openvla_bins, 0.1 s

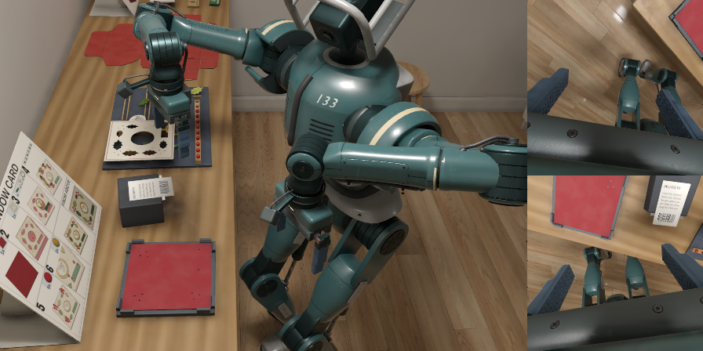R -198 -83 1213, -4 76 65, -53 -57 63, 110. L 64 129 1046, -4 76 65, -53 -57 63, 110. Base. Camera 1084, 4 -76 -65

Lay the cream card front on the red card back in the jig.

128 127 128 128 128 128 209 128 128 128 128 128 128 255 128 128 128
